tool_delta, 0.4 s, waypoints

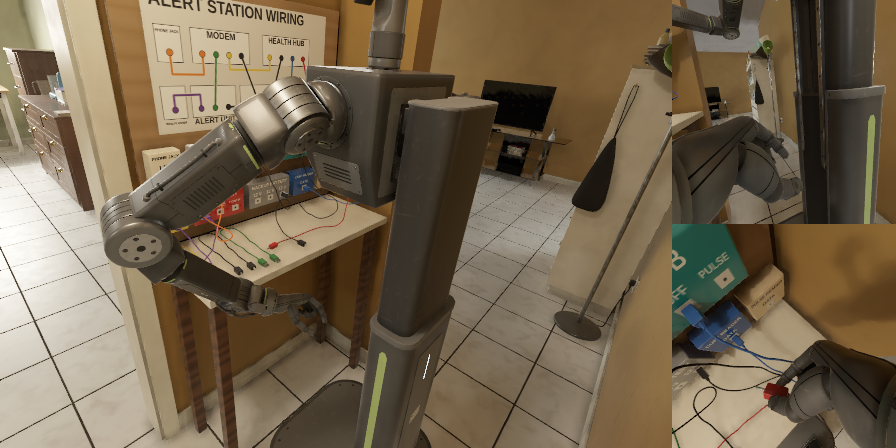R 38 344 1204, -60 66 -44, 27 69 67, 5, tips 13 26 104, 13 49 106, 6 38 52, -8 36 47, -18 35 42. L -5 584 641, 66 69 -28, -66 37 -65, 16, tips 13 -19 104, 13 -60 105, 5 -36 62, -8 -34 56, -18 -33 50. Base. Camera 1386, 3 44 90, 100 -7 0

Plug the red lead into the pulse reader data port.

R503621505467527513495t502518494i503481492m500500500r500500500l500500500 L500500500500500500501t500500500i500500500m500500500r500500499l500500500 B500500500
